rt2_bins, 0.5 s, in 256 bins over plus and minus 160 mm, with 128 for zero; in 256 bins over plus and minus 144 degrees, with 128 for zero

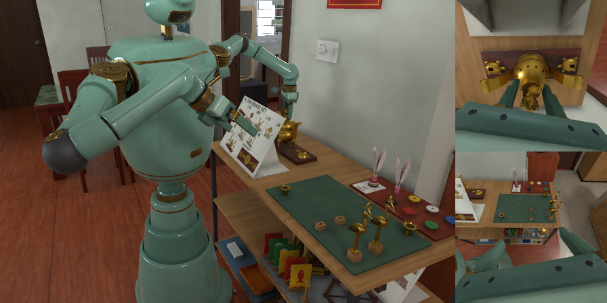R 409 -107 416, 38 61 -69, 92 -35 20, 110. L 147 696 197, 0 0 -100, -71 70 0, 47. Base. Camera 882 -779 720, -55 73 -41, 80 60 -1

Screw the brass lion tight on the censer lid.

0 128 128 128 128 128 128 0 128 128 129 128 128 184 145 128 128 128
